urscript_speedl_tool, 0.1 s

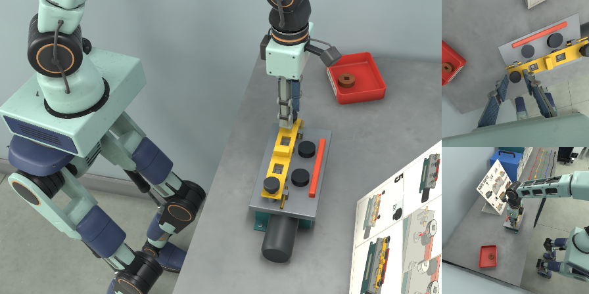R 67 729 739, 0 100 0, -37 0 -93, 40. Camera 862, -7 74 67, 100 10 0

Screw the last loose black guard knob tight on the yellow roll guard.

speedl(in_tool([0.000, 0.000, 0.000, 0.01, 0.00, -1.40]), a=5)
rq_move(180)
